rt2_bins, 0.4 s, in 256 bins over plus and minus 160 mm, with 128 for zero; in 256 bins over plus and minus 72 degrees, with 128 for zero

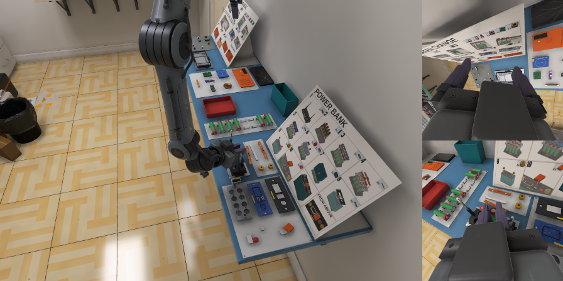R 139 -415 911, 76 47 -46, 52 -85 0, 17. L 325 329 1114, 20 30 -93, -41 -84 -35, 94. Base. Camera -84 -1002 1622, 14 67 -73, 98 -20 0

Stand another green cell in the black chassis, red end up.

0 128 128 128 128 128 128 169 128 128 128 128 128 128 0 128 128 128
